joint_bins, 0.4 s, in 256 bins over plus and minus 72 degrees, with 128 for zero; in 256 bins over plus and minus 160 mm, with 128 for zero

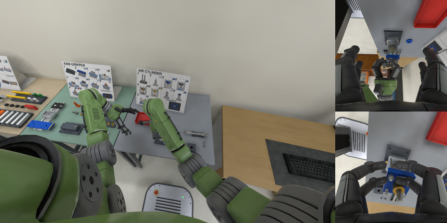R joints -42 18 18 78 117 152 144, 431 123 149, 0 0 -100, 97 26 0, 15, tips 18 -16 131, 18 15 131, -18 15 131, -18 -16 131. L joints 34 -12 78 33 142 165 -96, 449 281 202, 0 -65 -76, 100 0 0, 126, tips 18 74 147, 18 -74 147, -18 -74 147, -18 74 147. Torso joints 816. Base. Camera 106 13 833, 58 8 -81, 14 -99 0

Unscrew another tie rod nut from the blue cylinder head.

128 128 128 129 128 128 128 12 128 132 128 128 123 128 128 124 128 128 132 128 128 128 128 128 128 128 128 255 128 128 128 128 128 128 128 128 128 128 128 128 128 128 128 128
